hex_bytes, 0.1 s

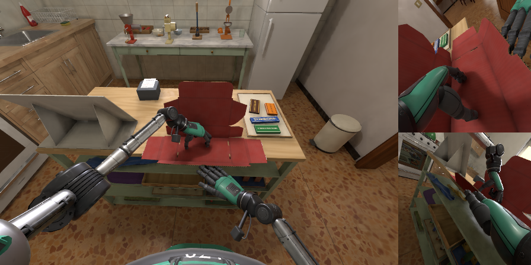R 51 593 233, -35 91 24, -58 -41 71, 29, tips 55 104 74, 27 143 97, 5 153 103, -17 141 102, -40 120 87. L -9 558 437, 1 100 1, -98 1 -20, 79, tips 15 2 124, 24 -91 126, 7 -91 125, -10 -41 64, -21 -39 58. Base. Head 2 45. Camera 1395, 0 73 68, 100 0 0

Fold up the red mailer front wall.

7AB83279B8B078C7F9B0F8008008008008008008008008008038047F48008008008008008008008008002EA800800800800800800800800800800800800800800800800800800800800
